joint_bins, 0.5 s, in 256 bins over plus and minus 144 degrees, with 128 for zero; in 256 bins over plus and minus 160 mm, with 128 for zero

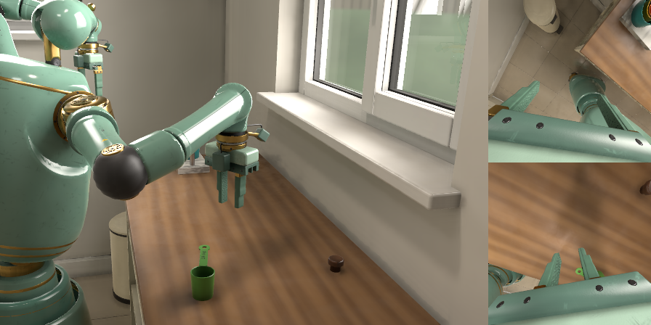R joints 118 111 -86 125 -133 132 -46, 310 -502 128, 1 0 -100, 20 -98 0, 34. L joints 21 135 14 129 164 -91 63, 366 303 246, 0 0 -100, 0 -100 0, 110. Torso joints 189. Base. Camera -349 -1295 541, 63 72 -30, 76 -65 3

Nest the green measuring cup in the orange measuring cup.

123 139 130 127 130 123 101 80 128 128 128 128 128 128 128 255 128 128 128 128
